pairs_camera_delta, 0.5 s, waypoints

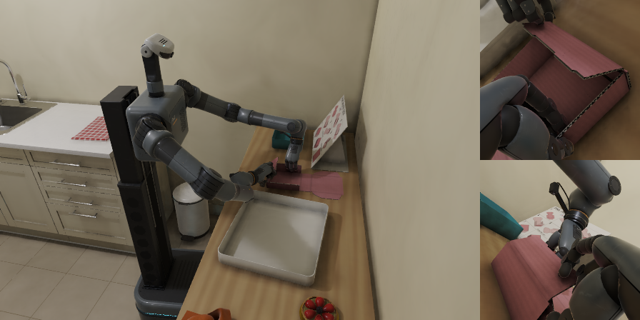R 143 84 1637, 49 43 76, 57 -82 10, 27, tips 19 16 107, 27 76 108, 6 44 75, -13 40 67. L 262 39 1754, 12 70 70, 34 -69 64, 0, tips 17 -36 123, 24 -51 123, 6 -49 123, -13 -46 119. Base. Camera 1851, -3 -85 -53

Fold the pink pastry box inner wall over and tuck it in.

R: position x=+10 y=+3 z=+25 rotation rx=-7.7 ry=-4.6 rz=+7.7 grip=+2 thumb thumb_x=-2 thumb_y=-1 thumb_z=+1 index index_x=+0 index_y=+2 index_z=+2 middle middle_x=+0 middle_y=+0 middle_z=+0 ring ring_x=+0 ring_y=+0 ring_z=-1 | L: position x=+0 y=+7 z=+6 rotation rx=+0.0 ry=-0.2 rz=+0.6 thumb thumb_x=+4 thumb_y=-31 thumb_z=-15 index index_x=-1 index_y=+14 index_z=-8 middle middle_x=+0 middle_y=+7 middle_z=-4 ring ring_x=+1 ring_y=+2 ring_z=-1
